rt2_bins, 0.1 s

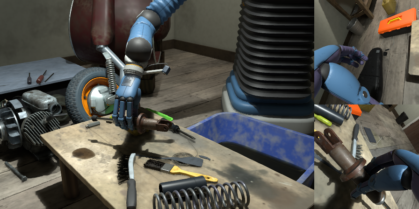R 793 -592 330, 0 0 -100, 97 -25 0, 27, tips 16 21 146, 23 62 144, 6 63 144, -11 66 138. L 875 -15 654, 0 0 -100, -100 0 0, 116, tips 15 27 139, 23 -111 142, 6 -111 142, -11 -112 137. Camera 1708 -417 770, -92 -10 -38, -10 99 -1

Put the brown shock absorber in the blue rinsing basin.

0 128 128 128 128 128 128 231 126 128 128 128 128 128 128 128 128 128 128 128 128 128 128 128 128 128 0 128 128 128 128 128 128 128 128 128 128 128 128
